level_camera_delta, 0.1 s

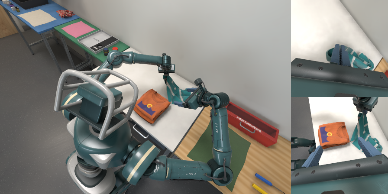R 255 595 468, -41 69 59, 69 -19 70, 100. L 232 745 794, 27 86 43, 96 -22 -15, 4. Base. Camera 1690, 7 80 60, 100 -9 0

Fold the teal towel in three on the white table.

R499497501502501500500 L489473510501498494496 B500500500
